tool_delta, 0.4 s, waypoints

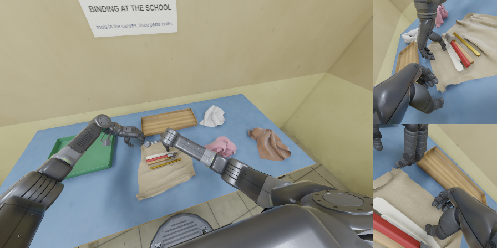R -118 648 431, 1 100 -2, -34 3 94, 45, tips 15 16 124, 21 76 125, 4 76 125, -13 77 122, -28 79 109. L -282 609 417, 0 100 0, -93 0 -36, 36, tips 15 -21 124, 21 -73 125, 4 -72 125, -13 -73 121, -28 -75 109. Base. Camera 663, 0 73 69, 100 0 0

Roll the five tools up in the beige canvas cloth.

R493504479499499488503t501498500i500501500m500501500r500501500l500502500 L500499501500500500499t500500500i500501500m500500500r500500500l500499500
